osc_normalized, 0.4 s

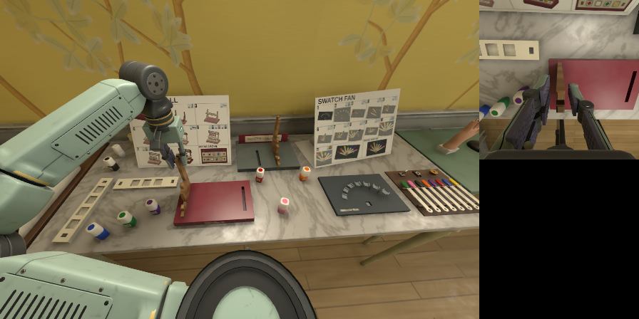R 576 237 178, 2 0 -100, 15 -99 0, 26. Base. Camera 236 7 548, 70 6 -72, 9 -100 0

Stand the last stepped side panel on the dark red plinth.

[-0.002, -0.015, 0.284, 0.000, 0.000, 0.000, 0.56, 0.000, 0.000, 0.000]
